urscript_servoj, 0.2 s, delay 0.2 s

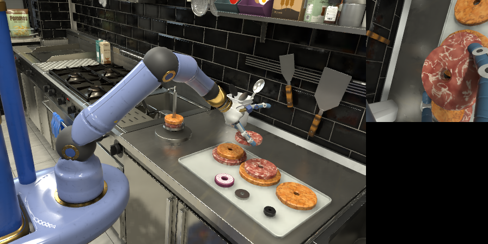R joints 38 41 48 96 -96 44 -93, 706 -143 185, 64 -41 -65, -62 22 -75, 142, tips 0 -112 126, 70 37 147, -45 26 147. Torso joints 590. Base. Camera -184 -760 673, 59 69 -41, 78 -63 6
servoj([0.6700, 0.7129, 0.8373, 1.6742, -1.6840, 0.7621, -1.6291])
rq_move(0)
set_thumb([0.000, -0.112, 0.126])
set_index([0.070, 0.037, 0.147])
set_middle([-0.045, 0.026, 0.147])
set_torso([0.590])
set_base([0.000, 0.000, 0.0000])

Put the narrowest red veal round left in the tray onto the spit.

servoj([0.6360, 0.6189, 0.9444, 1.7491, -1.6044, 0.7476, -1.7100])
rq_move(21)
set_index([0.046, 0.030, 0.153])
set_middle([-0.021, 0.023, 0.144])
